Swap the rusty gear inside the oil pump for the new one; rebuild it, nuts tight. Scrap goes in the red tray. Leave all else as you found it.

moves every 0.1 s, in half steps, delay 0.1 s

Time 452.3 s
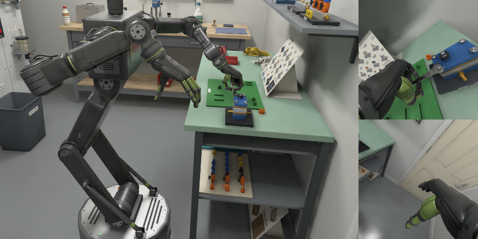C526 R498587457500600500599500486096t515488623i521606624m504606625r487607622l472604602e406569450 L570634599506600499400506502002t517466606i518443608m507457565r491460558l480462554e517569672

L513498500500522500500
L516498500500526500500
L516498500500528500500e496486508
L514496498499528498500
L516496497499528498500
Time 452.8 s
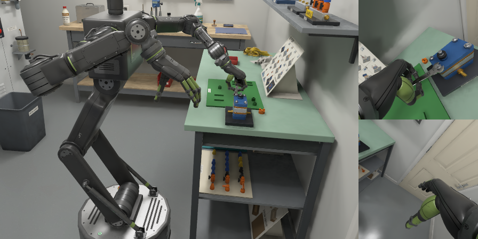C526 R498587457500600500599500486096t515488623i521606624m504606625r487607622l472604602e406569450 L574634598506600497404506526002t517466606i518443608m507457565r491460558l480462554e516567674

L513498497500526500500
L509498498500520500500
L504496499500512500500
L503496500
hold
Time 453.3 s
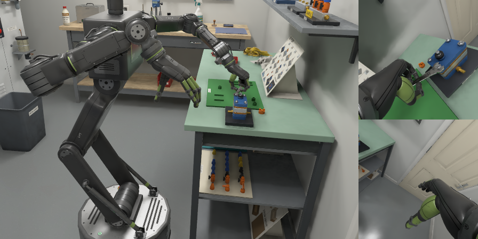C526 R499587457500600500599500486096t515488623i521606624m504606625r487607622l472604602e406569450 L577634597505600497409506541002t518466606i518443608m507457565r491460558l480462554e515566674

hold
hold
L503498500500510500500
L507498496500520500500
L513498494500526500500
L515498493500530500500
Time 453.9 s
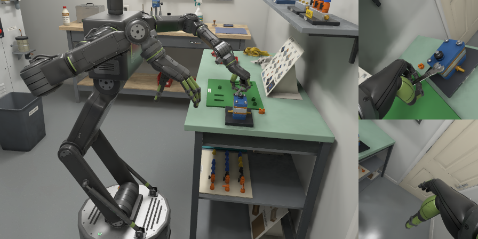C526 R498587457500600500599500486096t515488623i521606624m504606625r487607622l472604602e406569450 L578634597505600496412506547002t518466606i518443608m507457565r491460558l480462554e516565674

L515498490500532500500
L514498488499532498500
L514496488499532498500e512496480
L512496490500530500500e509502482
L509494489500524497500
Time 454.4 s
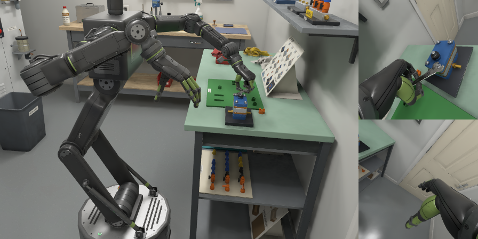C526 R499587458500600500599500486096t515488623i521606624m504606625r487607622l472604602e405568450 L583634593504600495431506572002t518466606i518443608m507457565r491460558l480462554e518565669

L503500495499516498500
L502496496500508500500
hold
hold
hold
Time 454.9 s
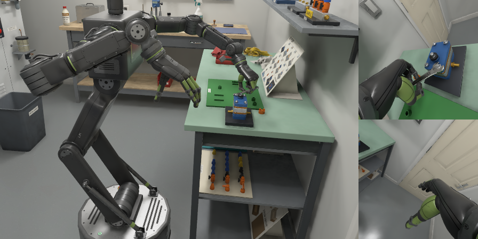C526 R499587458500600500599500486096t515488623i521606624m504606625r487607622l472604602e406569450 L584634592504600495439507579002t518467607i518443608m507457565r491460558l480462554e519566668

L500498497500508500500
L505498493500518500500
L508498488500526500500
L508498485500530500500
L509498482500532500500
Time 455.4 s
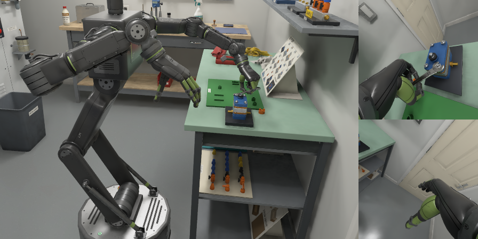C526 R498587458500600500599500486096t515488623i521606624m504606625r487607622l472604602e406569450 L585634590503600494451507587002t518467607i519443608m507457565r491460558l480462554e520571664

L506498482500530500500
L504496486500524500500
L502496490500516500500
hold
hold
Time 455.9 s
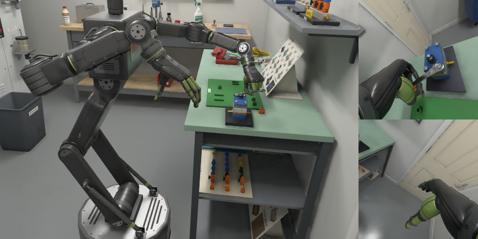C526 R499587458500600500599500486096t515488623i521606624m504606625r487607622l472604602e406569450 L587634587502600493470507595002t518467607i519444607m507457565r491460558l480462554e522575658

hold
L497498503502492499500
L495498507502486499500
L495496509500486500500
L496496508500490500500
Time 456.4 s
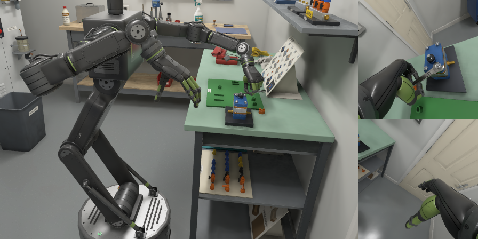C526 R499587457500600500599500486096t515488623i521606624m504606625r487607622l472604602e405569450 L587634587503600494465507593002t518467607i519443608m507457565r491460558l480462554e521574661

L499498508
L502496509
L507494512
L510494512
L512494514
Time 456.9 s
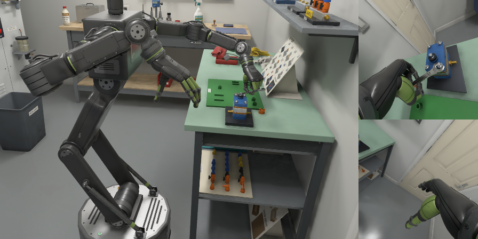C526 R498587457500600500599500486096t515488623i521606624m504606625r487607622l472604602e405569450 L588633589503600494462507592002t518467607i519443608m507457565r491460558l480462554e521573661

L512492514e504496492
L509494511e504496492
Le503496495
L498498504
hold
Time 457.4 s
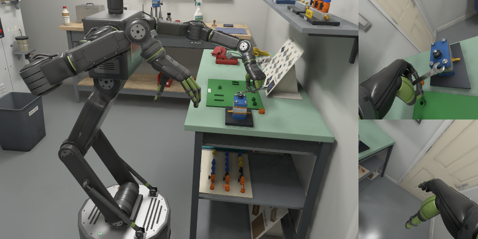C526 R499587457500600500599500486096t515488623i521606624m504606625r487607622l472604602e405569450 L591633591503600494462507592002t518467607i519443608m507457565r491460558l480462554e522573660

hold
hold
hold
L498484501
L498470501
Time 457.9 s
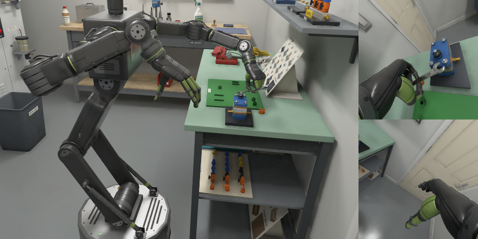C526 R499587457500600500599500486096t515488623i521606624m504606625r487607622l472604602e406569450 L591631591503600494462507592002t518467607i519443608m507457565r491460558l480462554e522572660

L500458503
L498458504
L497466503
L497476503
L497488503
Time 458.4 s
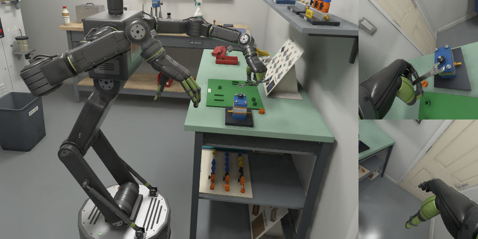C526 R498587457500600500599500486096t515488623i521606624m504606625r487607622l472604602e406569450 L591623591503600494462507592002t518467607i519443608m507457565r491460558l480462554e522568661

L498494501
hold
hold
B500500499
B500500489
B500500472
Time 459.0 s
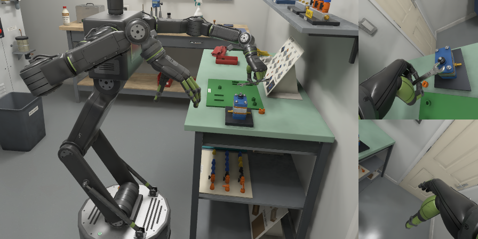C526 R497587457500600500599500485096t515488623i521606624m504606625r487607622l472604602e404569450 L591622590503600494463507593002t518467607i519443608m507457565r491460558l480462554e522568660

B500500454
B500500445
B500500446
B500500455
B500500471
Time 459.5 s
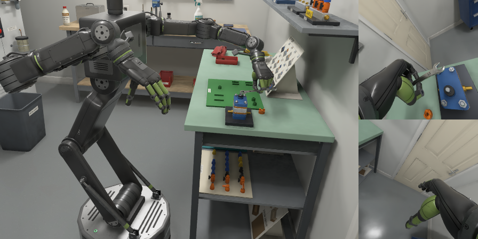C526 R473587446500600500595500468096t515488623i521606624m504606625r487607622l472604602e381569457 L589622560502600494480506598002t518467607i519443608m507457565r491460558l480462554e535568642

hold
hold
hold
hold
hold
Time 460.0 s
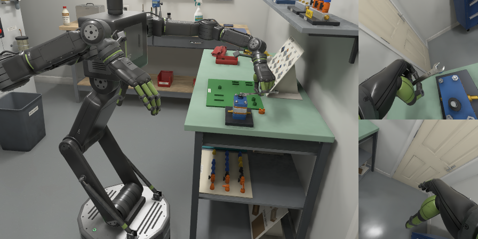C526 R471587446500600500594500466096t515488623i521606624m504606625r487607622l472604602e379569458 L589622557502600494482507598002t518467607i519443608m507457565r491460558l480462554e537568640

L510480515500496500500
L523470530500490500500
L536490546500486500500
L539524553500486500500
L529546538500490500500
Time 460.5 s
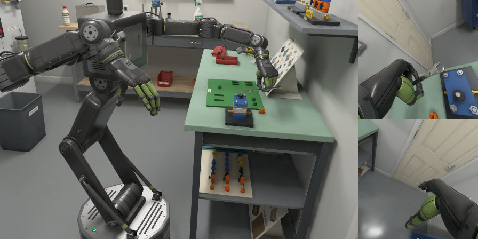C526 R471587446500600500594500466096t515488623i521606624m504606625r487607622l472604602e379569458 L596622565502600494473506596002t518467607i519443608m507457565r491460558l480462554e536568643

L513550515
L501542504
L497528503
L497514503
R498496504
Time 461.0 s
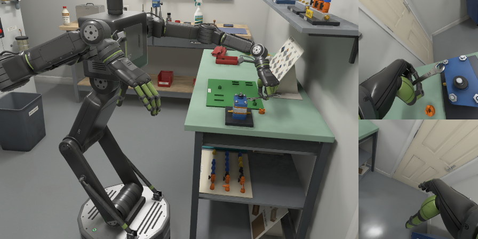C526 R471587446500600500594500466096t515488623i521606624m504606625r487607622l472604602e379569458 L598632567502600494472506596002t518467607i519443608m507457565r491460558l480462554e536574642

L500498503
hold
hold
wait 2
L497500500501498502500
L494504499503498503500
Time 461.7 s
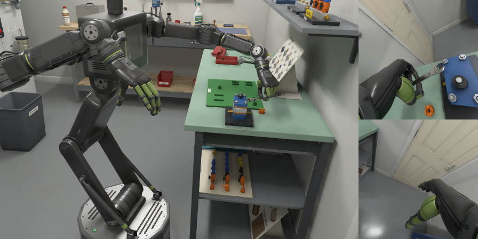C526 R471587446500600500594500466096t515488623i521606624m504606625r487607622l472604602e379569458 L598632567502600495471506595002t518467607i519443608m507457565r491460558l480462554e536574641

L492504499
L492502499e502494499
L491500502
L494496505
L494498505
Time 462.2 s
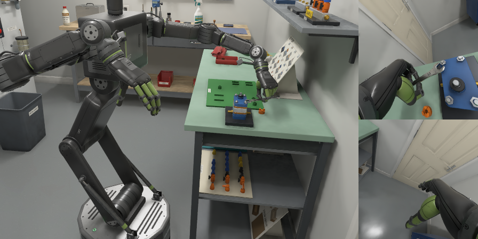C526 R471587446500600500594500466096t515488623i521606624m504606625r487607622l472604602e379569458 L596633567501600495471505595002t518467607i519443608m507457565r491460558l480462554e536573642

hold
hold
hold
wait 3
L495498509500492500500
L493498516500482500500
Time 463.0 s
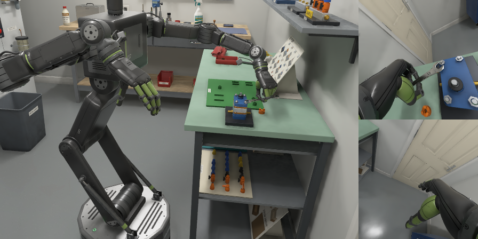C526 R471587446500600500594500466096t515488623i521606624m504606625r487607622l472604602e379569458 L596633567501600495470505595002t518467607i519443608m507457565r491460558l480462554e536573643

L491496520500476500500
L490496522500472500500
L485498520500470500500
L484498518500470500500
L484498518500470500500e494470524
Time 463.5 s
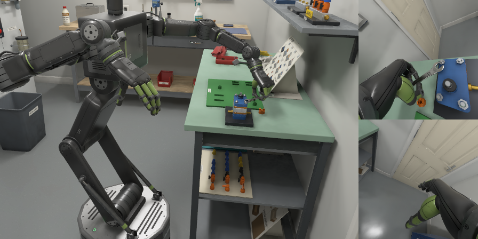C526 R471587446500600500594500466096t515488623i521606624m504606625r487607622l472604602e379569458 L594633572502600496448504585002t518467607i519443608m507457565r491460558l480462554e534567652

L483498517500470500500e497466515
L483498514498470501500
L483496511498472501500
L485500510500478500500
L490498506500484500500
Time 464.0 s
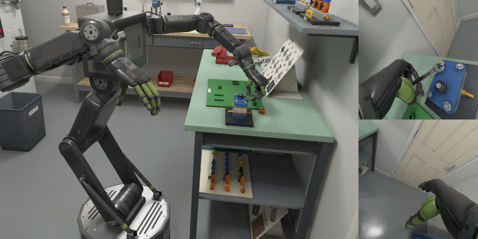C526 R471587446500600500594500466096t515488623i521606624m504606625r487607622l472604602e379569458 L590633575503600497427504568002t518467607i519443608m507457565r491460558l480462554e533561656

hold
hold
hold
L494498499500496500500
L492498496500494500500
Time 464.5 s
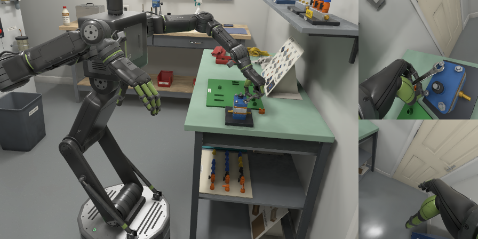C526 R471587446500600500594500466096t515488623i521606624m504606625r487607622l472604602e379569458 L589634576503600497424504564002t518467607i519443608m507457565r491460558l480462554e533561656

L492496494499494498500
L492498494499494498500
L492500494500496500500
L491500492l500500501
hold
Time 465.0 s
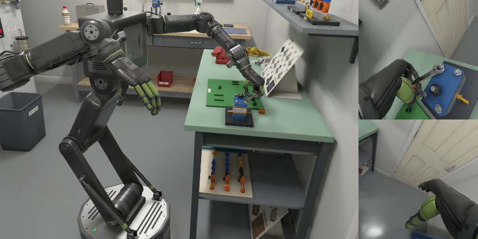C526 R471587446500600500594500466096t515488623i521606624m504606625r487607622l472604602e379569458 L588633575503600497420504560002t516466606i518443608m507457565r491460558l480462554e533561655

L492500494
hold
Lt502497498
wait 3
L497500500
L500498503500504500500
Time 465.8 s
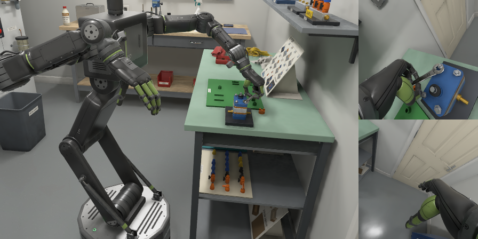C526 R471587446500600500594500466096t515488623i521606624m504606625r487607622l472604602e379569458 L588633574503600497420504560001t515466606i518443608m507457565r491459557l479462555e533561655

L506498501500512500500
L512498498500520500500
L518496493500526500500
L524494491499530498500
L527494488499532498500t499497498
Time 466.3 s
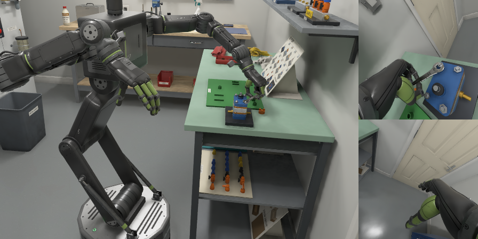C526 R471587446500600500594500466096t515488623i521606624m504606625r487607622l472604602e379569458 L590633574502600497430503571002t518467607i519444607m507457565r491459557l479462555e533562654

L528494487499534498500i501505497
L528492487499534498500
L525492487499534498500i501504498
L521492485499532498500
L520494486499528498500
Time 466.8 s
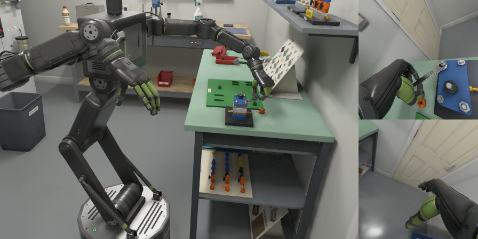C526 R471587446500600500594500466096t515488623i521606624m504606625r487607622l472604602e379569458 L596633570501600496457504590003t519469608i519445607m507457565r491459557l479462555e535570646

L514494488500522500500
L508496491500514500500
hold
L506496498
Lt498498498
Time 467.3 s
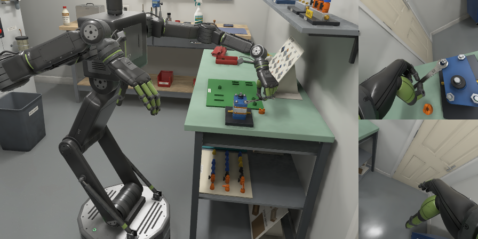C526 R471587446500600500594500466096t515488623i521606624m504606625r487607622l472604602e379569458 L598632568501600496470504595001t520468608i520449605m507457565r491459557l479462555e536573641

hold
hold
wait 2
L501498502500494500500t498498499e500490503
L498500504499488498500e500486513
L495502507499484498500
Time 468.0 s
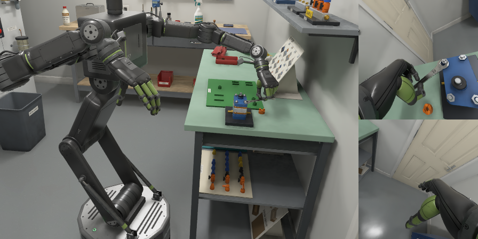C526 R471587446500600500594500466096t515488623i521606624m504606625r487607622l472604602e379569458 L598633568501600496468504594001t520469609i520449605m507457565r491459557l479462555e536572641

L493504511500484500500
L494502508498486501500
L495500507498488501500
hold
L495498504
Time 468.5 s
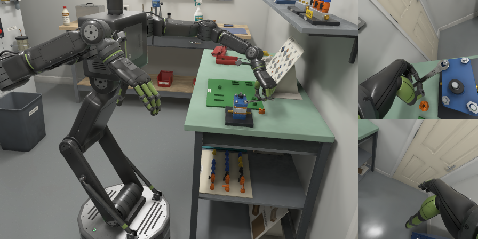C526 R471587446500600500594500466096t515488623i521606624m504606625r487607622l472604602e379569458 L597634569501600495456505590000t519468608i520449605m507457565r491459557l479462555e535569646

L497498503
hold
hold
hold
hold
L494498502494496502500t499507500i498484503m500500505r499500509l500500503
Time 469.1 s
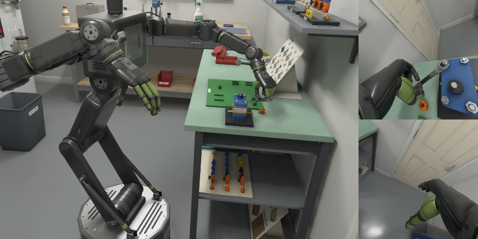C526 R471587446500600500594500466096t515488623i521606624m504606625r487607622l472604602e379569458 L597634569501600495456505590000t519467608i520449605m507457565r491459557l479462555e535569646

L490496501490496506500
L487496500486496509500i498487502m500500506
L487494500485494510500t499501499m500500505r500500502l500500501
L490496501488496507500l500499501
L493496501491498505500t500500499
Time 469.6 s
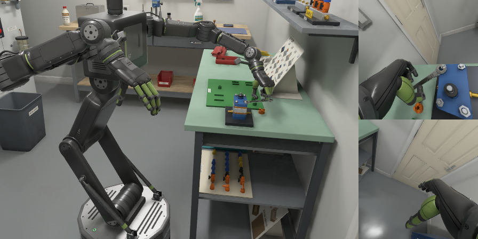C526 R471587446500600500594500466096t515488623i521606624m504606625r487607622l472604602e379569458 L594633568495599484452511587014t517474607i517432608m507457574r490460566l479462558e534572650

L494496499494498505500l500499501
hold
Ll500500501
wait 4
L498502504
L498508504
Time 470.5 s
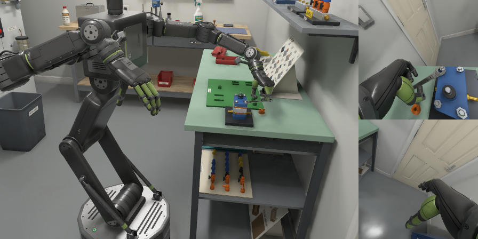C526 R471587446500600500594500466096t515488623i521606624m504606625r487607622l472604602e379569458 L593633568493598482451512586014t517474606i517432608m507457574r490460566l478461559e534573650

L500512503
L498510501
L498508501
L498506504
L498504504
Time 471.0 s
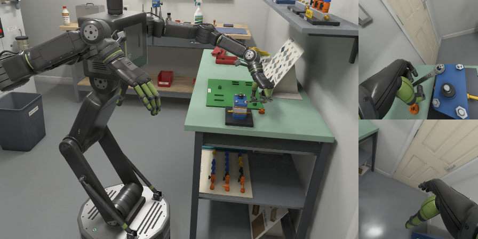C526 R471587446500600500594500466096t515488623i521606624m504606625r487607622l472604602e379569458 L593636568493598482451512586014t517474606i517432608m507457574r490460566l478461559e534575650

hold
hold
hold
Lt500495500i500505500
hold
Li500505500
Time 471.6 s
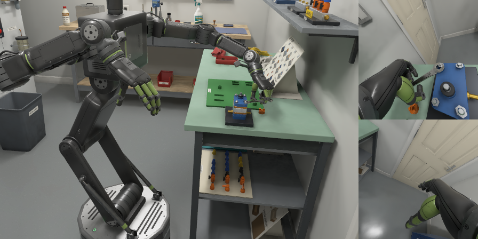C526 R471587446500600500594500466096t515488623i521606624m504606625r487607622l472604602e379569458 L593637568493598482451512586009t517470606i518436608m507457574r490460566l478461559e534575650

Li501505500
Lt500499500i501505500
Lt500504500i501505500
Lt500504500i500505500
Li500505500
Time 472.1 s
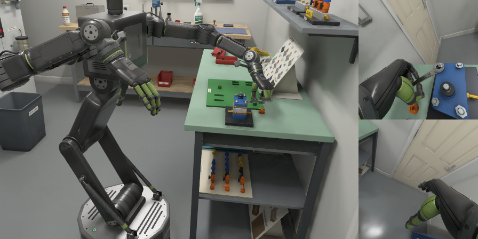C526 R471587446500600500594500466096t515488623i521606624m504606625r487607622l472604602e379569458 L593636568493598482451512586006t517471606i519442608m507457574r490460566l478461559e534575650

hold
Lt500497499i500502498r500500499
Lt501494498i501504496m500500497r500500497l501499498
Lt501492498i502506496l501499497
Li501505497m500500497r500500497
